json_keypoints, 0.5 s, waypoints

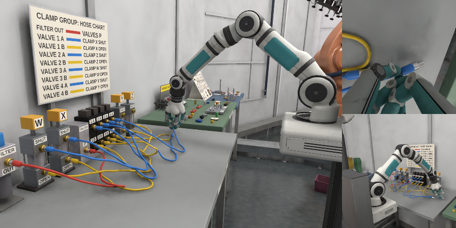R 690 -131 36, 18 -19 -97, -59 -81 5, 15, tips 0 -9 146, -20 6 93, 17 23 146, -5 8 147, 13 4 124. Base. Camera 160 1069 393, 40 -89 -22, -91 -41 1
{"arm": {"points": [668.6, -108.5, 151.7, 700.6, -116.8, 35.1, 680.0, -145.2, 36.7], "thumb": [0.0, -8.8, 146.1], "index": [-20.0, 6.3, 93.2], "middle": [16.7, 23.4, 146.4], "ring": [-4.5, 7.9, 146.6], "little": [12.6, 3.9, 123.6]}, "base": [0.0, 0.0, 0.000]}

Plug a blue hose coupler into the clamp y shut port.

{"arm": {"points": [663.3, -83.7, 160.8, 694.3, -98.6, 45.4, 683.1, -115.5, 46.4], "thumb": [0.0, -5.4, 144.1], "index": [-20.0, 6.2, 93.4], "middle": [16.6, 23.1, 146.3], "ring": [-3.8, 5.2, 145.1], "little": [13.0, 4.6, 122.2]}, "base": [0.0, -0.1, 0.000]}
